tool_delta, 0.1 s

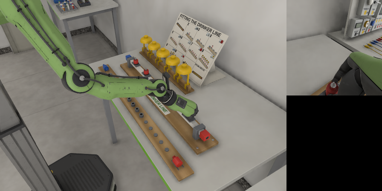R 151 688 709, 21 90 38, 87 0 -50, 12, tips 14 28 123, 16 63 125, 6 45 63, -10 43 56. Base. Camera 786, -4 63 77, 100 7 0

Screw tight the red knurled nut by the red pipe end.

R500499500500500500488t505517496i502484495m500500500r500499500 B500500500
